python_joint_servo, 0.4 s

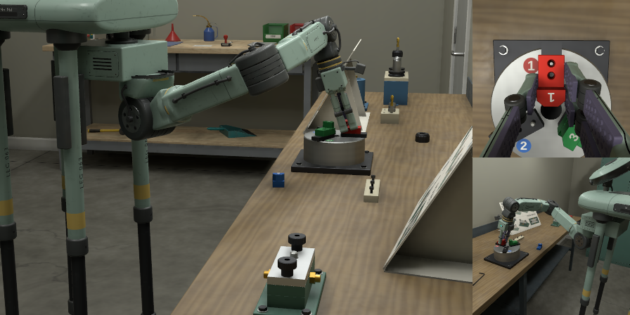R joints 15 111 -76 107 96 -93 -101, 629 325 114, 30 8 -95, 26 -97 0, 28. Torso joints 617. Base. Camera 1251 -1548 492, -44 87 -23, 89 45 -1
arm.servo_j([0.259, 1.932, -1.326, 1.859, 1.672, -1.630, -1.759])
arm.gripper.move(0.028)
torso.move(0.617)
base.move(0.000, 0.000, 0.000)

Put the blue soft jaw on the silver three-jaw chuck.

arm.servo_j([0.258, 1.930, -1.329, 1.857, 1.675, -1.631, -1.762])
arm.gripper.move(0.042)
